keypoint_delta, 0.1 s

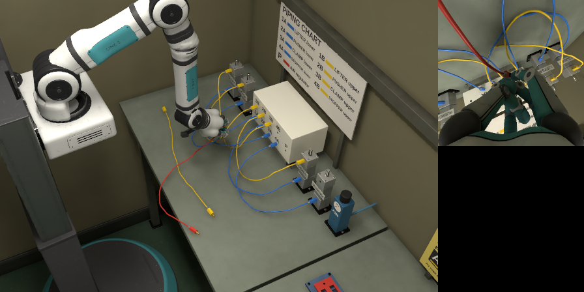R 8 1283 1297, 44 74 52, 48 -68 55, 24, tips 0 32 89, 10 -1 145, -3 -11 124, 8 -14 107, -10 -1 145. Base. Camera 1398, 0 73 68, 100 0 0

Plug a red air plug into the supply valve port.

R533494478510506480525498479t500496511i487501493m491495487r504498487l514501492 B500500500
